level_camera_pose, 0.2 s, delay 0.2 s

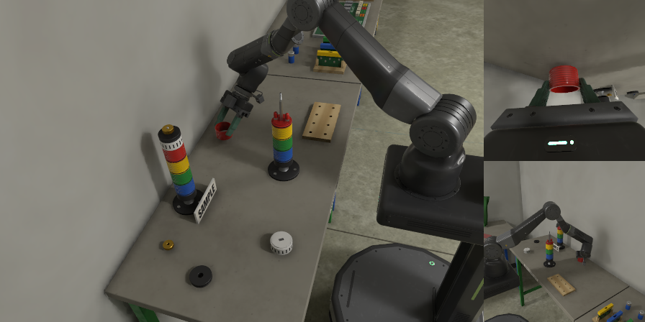R -151 870 1091, -54 72 -43, 62 0 -79, 57. Base. Camera 911, -7 69 72, 99 10 0
R462717523446572457562500421057 B500500500

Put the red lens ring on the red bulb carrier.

R465701520446572457562500422047
